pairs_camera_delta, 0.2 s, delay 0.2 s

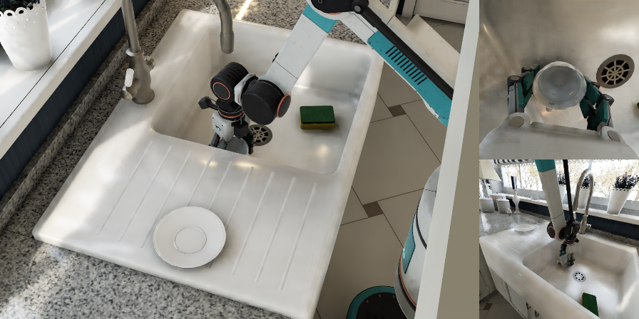R -19 -14 1623, 1 66 75, 75 -50 43, 83. Camera 1948, -1 -65 -76

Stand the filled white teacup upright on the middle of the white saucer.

position x=+0 y=+1 z=+0 grip=-10
